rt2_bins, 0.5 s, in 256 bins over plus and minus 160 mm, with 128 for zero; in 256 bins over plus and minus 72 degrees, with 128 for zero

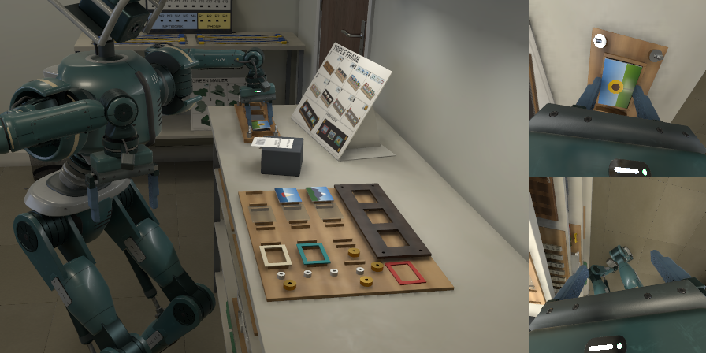R 320 -272 939, 0 0 -100, -44 -90 0, 110. L 101 595 844, 12 2 -99, -77 -62 -10, 56. Base. Camera 1156 -1135 1513, -47 79 -39, 85 52 3

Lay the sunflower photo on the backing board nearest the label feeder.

0 128 128 128 128 128 128 0 127 127 121 127 139 128 146 128 128 128
